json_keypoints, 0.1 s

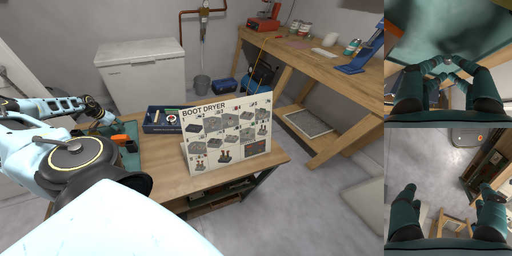R 382 -259 313, 0 0 -100, 0 100 0, 112, tips 19 -66 131, 19 66 131, -19 66 131, -19 -66 131. L 229 703 41, 37 6 -93, -15 99 0, 14, tips 18 14 131, 19 -16 131, -19 -9 128, -19 7 129. Base. Head 42 48. Camera 110 54 607, 50 45 -74, 67 -74 0
{"right": {"points": [381.8, -259.5, 433.4, 381.6, -325.3, 313.4, 381.8, -193.6, 313.5], "thumb": [18.6, -65.8, 131.2], "index": [18.6, 65.7, 131.2], "middle": [-18.6, 65.7, 131.2], "ring": [-18.6, -65.7, 131.2]}, "left": {"points": [184.7, 695.9, 152.7, 226.0, 719.5, 41.3, 231.1, 686.3, 41.2], "thumb": [18.4, 14.2, 131.0], "index": [18.6, -15.5, 130.7], "middle": [-18.6, -8.6, 128.5], "ring": [-18.6, 7.1, 129.0]}, "base": [0.0, 0.0, 0.000], "head": [0.734, 0.839]}

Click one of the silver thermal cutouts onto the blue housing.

{"right": {"points": [381.8, -259.6, 433.5, 381.5, -325.3, 313.4, 381.7, -193.6, 313.6]}, "left": {"points": [204.4, 687.7, 150.3, 247.2, 706.2, 39.2, 251.1, 686.5, 39.3], "thumb": [18.4, 10.0, 129.8], "index": [18.6, -10.0, 128.7], "middle": [-18.6, -9.6, 129.0], "ring": [-18.6, 8.6, 128.9]}, "base": [-0.1, 0.1, 0.000]}
